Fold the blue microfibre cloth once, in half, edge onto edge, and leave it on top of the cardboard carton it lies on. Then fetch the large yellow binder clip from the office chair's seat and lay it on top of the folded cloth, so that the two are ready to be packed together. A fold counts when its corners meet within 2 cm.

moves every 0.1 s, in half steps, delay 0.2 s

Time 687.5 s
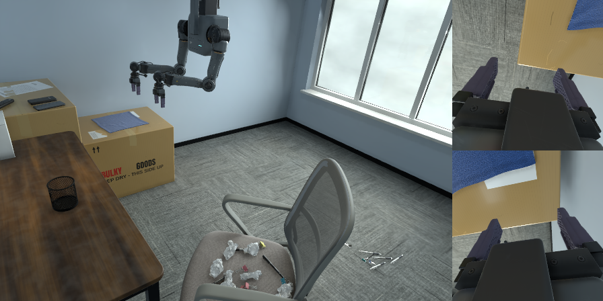C526 R319695890500600500441500581094e406646912 L382691815500600500441500581094e473645816

hold
R500500500500496500500 L499502502500504500500
R500502497502490501493 L498502503500508503493
R498504496503482500500 L495504506499512504500
R499506494504474498488 L493508510499518504489
R499506494504468501500 L489510511501524506500
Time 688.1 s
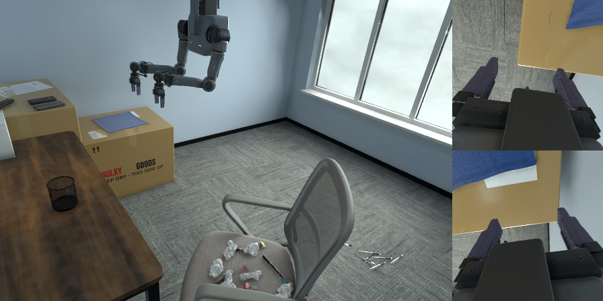C526 R319695890500600501437500578094e406646912 L382692816499600500445499583087e473645816

R499508494504466501491 L490510513502524507495
R499508494506466499500 L492510514500524507500
R498506493506466499496 L491510511500524507495
R498506493504468501500 L490508510500524507500
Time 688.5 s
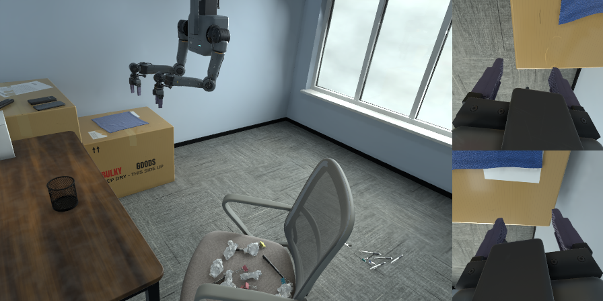C526 R319697889500600504420497560077e405646913 L380694818494600501460497592077e473645817

R498508493504468501495 L490508513501526506495
R499508494506466499500 L492510514501526506500
R498506493506466499495 L490510513501524508495
R498506493503466500500 L490510513501524508500
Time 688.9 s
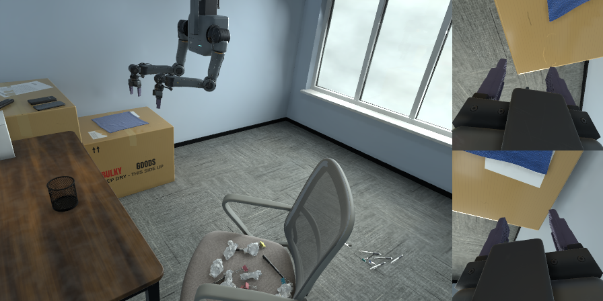C526 R318699887498600508407495537068e403646915 L378696821490599502479495598067e474645818

R498508493503466500495 L490508513501524506495
R498508493506468499500 L490508513501524506500
R498506493506468499495 L487508513500524507495
R498506493504466501500 L490510513500524507500
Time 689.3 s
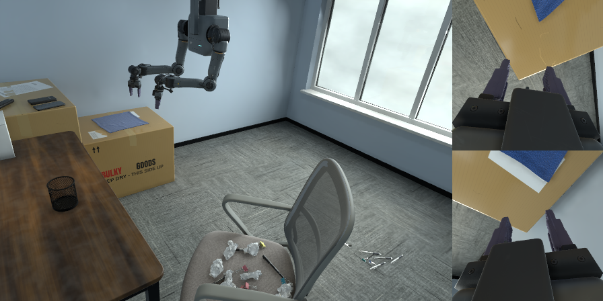C526 R318700886496599511401495511058e402645917 L376698824485599505499494600057e474645819

R498508493504466501495 L493510512500524507495
R500510493506466499500 L492510514502526507500
R498508493506466499495 L490508513501526506495
R496506492503466500500 L490508513500524507500
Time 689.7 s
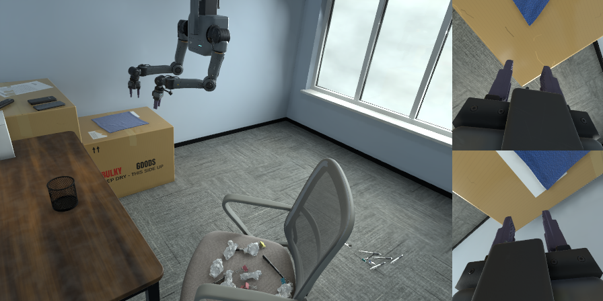C526 R317702884493599513401495485048e400645919 L374700827481598508518495598047e474645820

R496506492503468500495 L490508513500524507495
R499508492506468499500 L493510512501524506500
R498506493506466499495 L492510514502524507495
R496506492504466501500 L490508513501524508500
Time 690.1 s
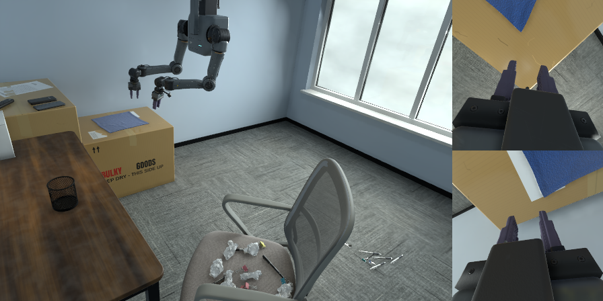C526 R317704882489598515409496460038e397644921 L372702830479597513537496593037e473645820

R498508493504468501495 L492508514500524507496
R498506493506468499500 L492510514501524506500
R498506493503468500500 L490508513501524506500
R498504493503474500500 L493506510501520506500
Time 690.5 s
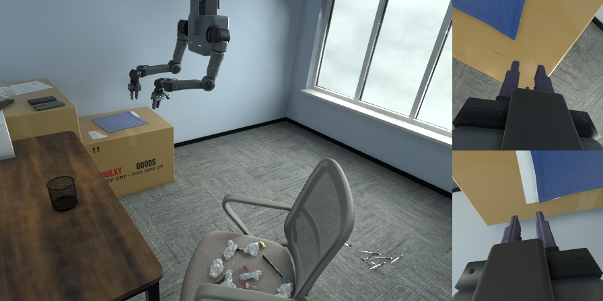C526 R316705881485598516422498437028e394643924 L370704833476596517554498584028e471645819

R498504496503482500500 L497504508500514503500
R500502497500490500500 L499504504500506503500
L499500502500502503497
R500502500500500500500
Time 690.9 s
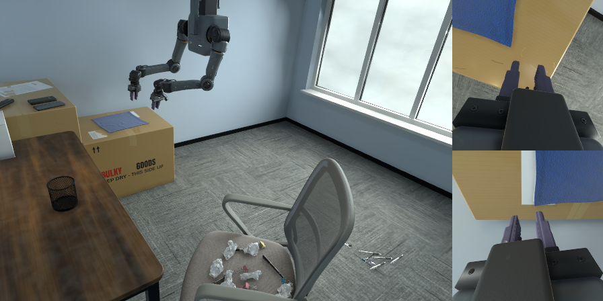C526 R315706880483597515435500424028e392642926 L368706835476595521565500576028e469644819

L500500500
R500500500
hold
hold
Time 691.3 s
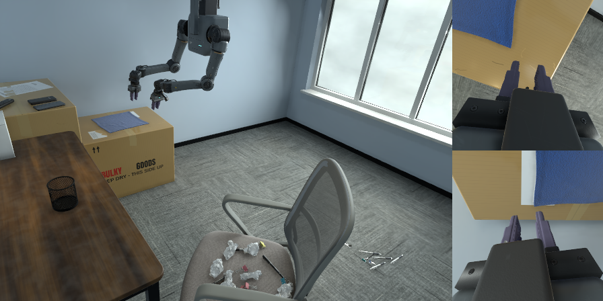C526 R315706880483597515435500424028e392642926 L368706835475594521565500576025e469644818

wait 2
B502500499
B511501493
B526502483
R492496494 B539503474
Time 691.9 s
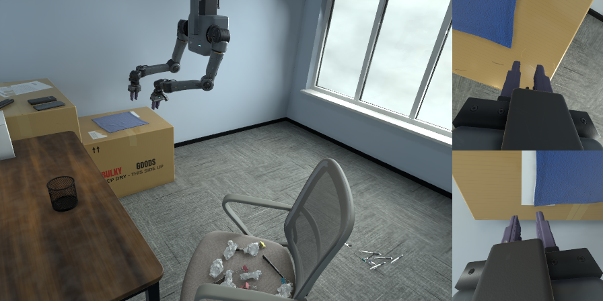C526 R316706880483597515435500424028e392642926 L368706835475594521565500576025e469644818

B543503471
B538503475
B524502484
hold
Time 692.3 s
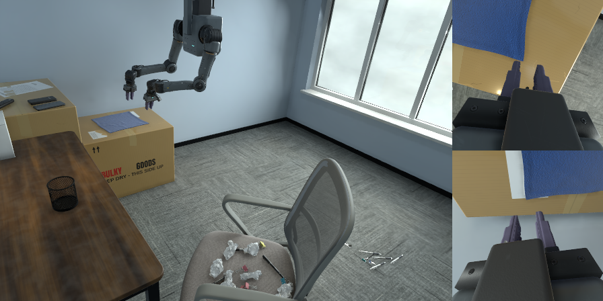C526 R304706880483597516430499429028e384642921 L354706831476594523570501571025e454644808

hold
hold
hold
hold
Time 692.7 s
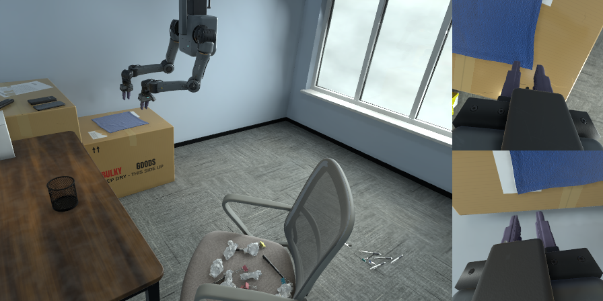C526 R301706881484597516428500431028e381642919 L349706831477595524572500569025e447644805

hold
hold
hold
R500508500e500508500 L500508500e500508500
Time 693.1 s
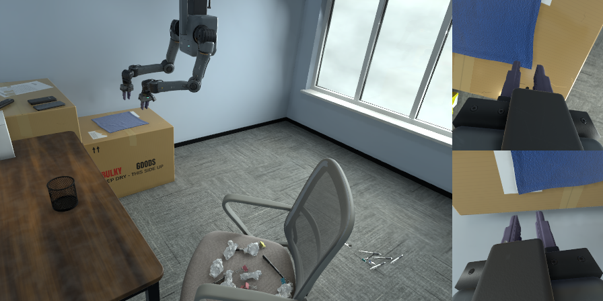C526 R300706881484597516428500431028e381642920 L348706831477594523572500569025e448644805

R498522499e500522500 L498522499e500522500
R500538500e499534502 L500538500e500536500
R502548501e498540503 L502548501e499540497
R500548500e498540503 L500548500e499540494
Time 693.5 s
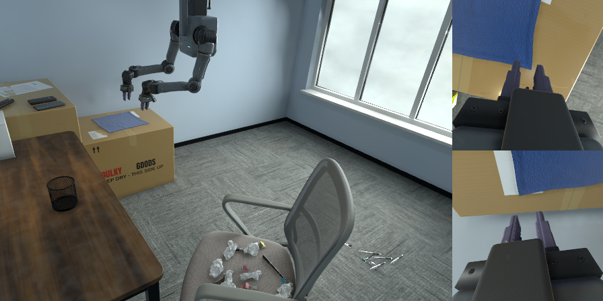C526 R300709881484597516428500431028e381644920 L348708831477594523572500569025e447646805

R498544499e499538502 L498544499e499540497
R498536499e500540500 L498536499e502540501
R500524500e505542496 L500524500e503540507
L500510500
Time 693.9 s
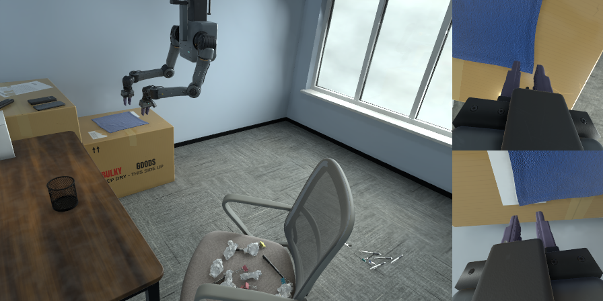C526 R301719881484597516428500431028e380653920 L349719831477595523572500569025e447655804

hold
hold
hold
hold
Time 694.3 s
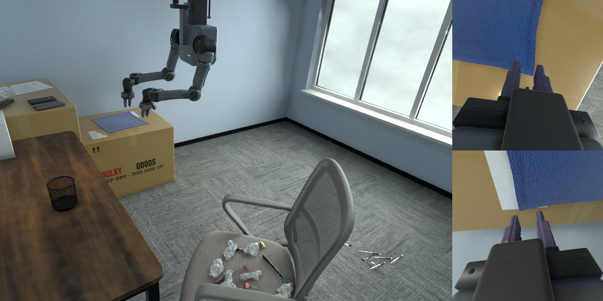C526 R301722881484597516428500431028e381658919 L349722831477594524572500569025e447660805

R500522500 L502520501
R497540501 L499540502
R496544502 L496546500
R496542500 L496542500
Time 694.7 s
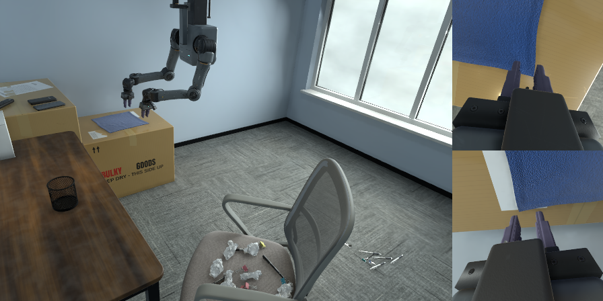C526 R300724881484597516428500431028e380658920 L349724831477595523572500569025e447660804

R497534501 L498534499
R500526500 L500526500
R500522500 L500522500
R500520500 L502520501
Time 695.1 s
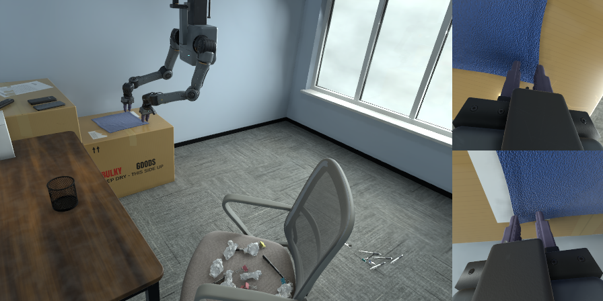C526 R300733881484597517428500431028e376656922 L348733831477595523572500569025e445660801

R502514501500500500497 L502514501
R502514501
hold
R502514501500500500508
hold
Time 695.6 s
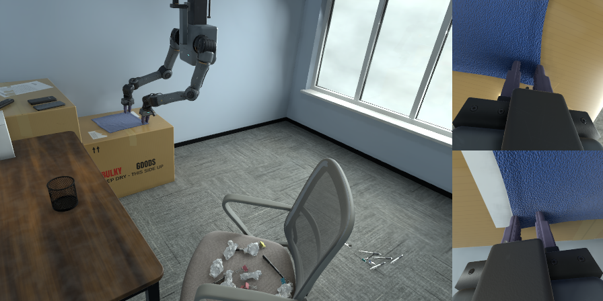C526 R299736881484597516428500431028e375655922 L348735831477595523572500569025e444659801

hold
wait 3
R502514501500500500496 L501514498500500500497
R500512500500500500492 L499512497500500500492
R498512499 L498512496
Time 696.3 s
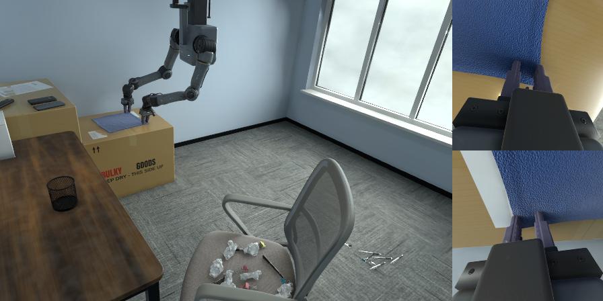C526 R299736881484597516428500431025e375656922 L348735831477595523572500569025e444659801

R499512497502500501490 L498510496500500500490
R498510496 L500510496
R500510500500500500491 L500510496500500500495
R500510500 L499508494
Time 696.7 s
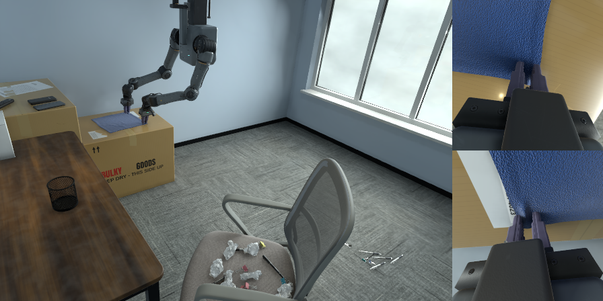C526 R298736880484597516428500431016e374655922 L347735831478595523572500569014e443659801

R501508498502500501497 L499508494500500500497
R499508497 L499506494
R499506497 L500506493
R499506497 L500506493
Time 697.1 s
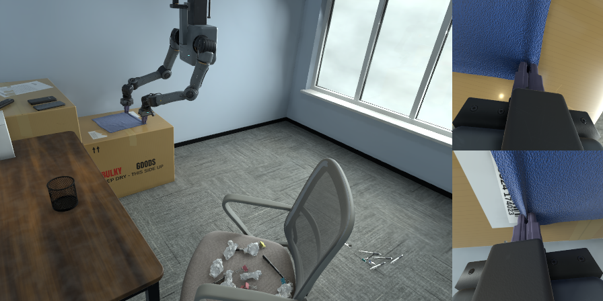C526 R298736880484597516428500431004e374655921 L346735831477595524573500569005e442659801

R498506496500500500500 L498504492
R498506496500500500490
hold
hold
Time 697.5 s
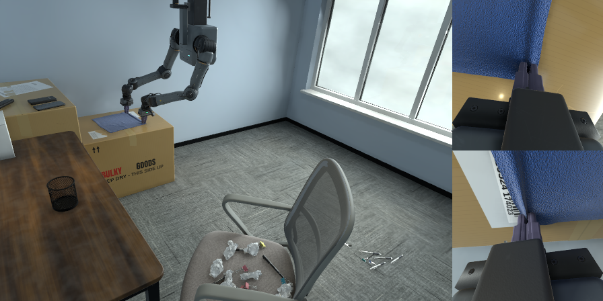C526 R298736879484597517428500431004e373655921 L346735830477594524572500569005e442659801

R499502497 L502502497
R496492495 L500490493
R494478491 L496478491498500503495
R492462490 L493464489497500505500
R491456492502500501500 L492458490497500505500
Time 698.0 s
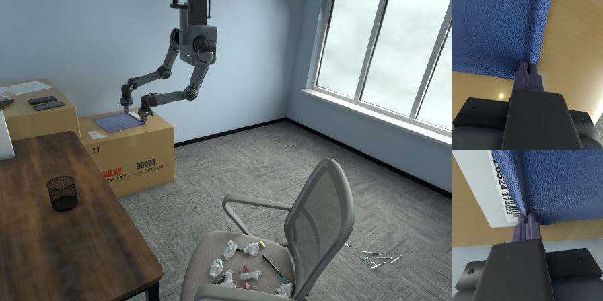C526 R297735879484597516428500431004e373655920 L346734829477594524572500569005e442659801

R491464492 L491462492
R493472493 L493472493498500503500
R495484497 L495484497
hold
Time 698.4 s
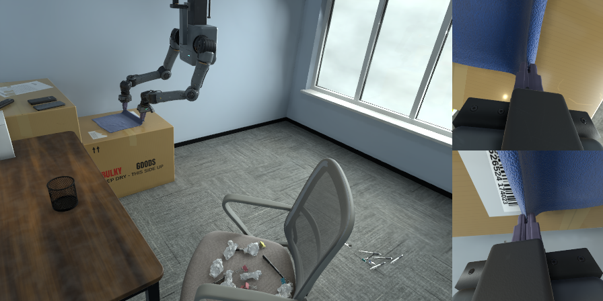C526 R296726877483597517428500431004e374656918 L344726827474594522572504569003e444659800

hold
hold
R489488491503500499500 L490488489499500502500
R478474479 L479472477497500505500
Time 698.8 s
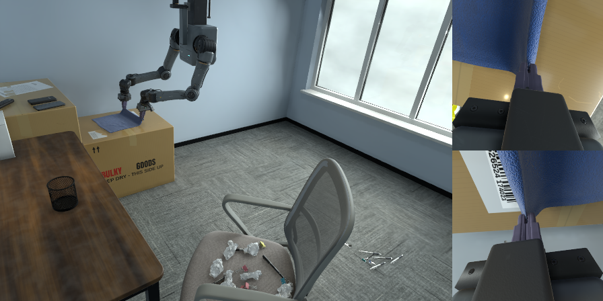C526 R295724876484597517428500431004e374656917 L343724827473594521572505569003e444660800

R464460463502500501500 L463460465497500508500
R455452458 L455454455496500510500
R448456451502500501500 L449458449495500508500
R446468447503500502500 L444468446495500508500
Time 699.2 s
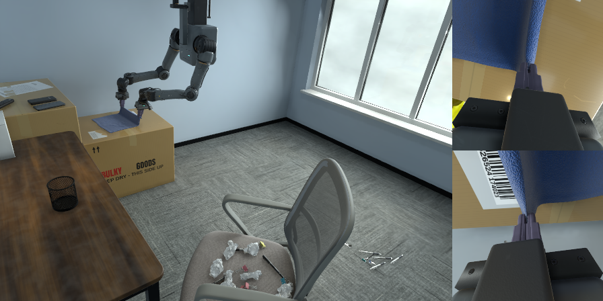C526 R291719872484597518428501431004e370655912 L339718823470593520572509569003e442659799

R442482443499500506500 L440480441495500508500
R440494441492500509500 L439492439494500510500
R442506445485500517500 L443506444491500511500
R446516450479500522500 L447518448490500513500
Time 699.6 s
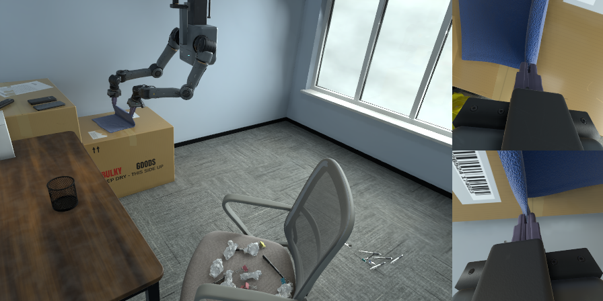C526 R278712860482596519428500431003e358648903 L326711811464592517571516568003e434655795

R455526455478498524500 L455526455490500513500
R458532458476498523500 L460532459488500511500
R462536462476500523500 L463534461489500510500
R466538464480500521500 L466536464492500509500
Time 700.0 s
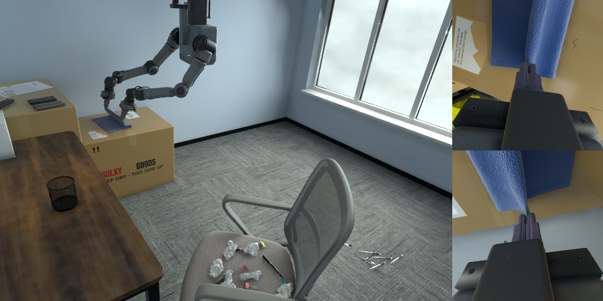C526 R266715849468595507429481432003e351642900 L314714799456589511570526567003e426650787

R470542469481500519500 L470542469492500509500
R471542470482500517500 L473544471493500507500
R477538476486500515500 L476538478494500506500
R481528481490500513500 L481530481494498506500
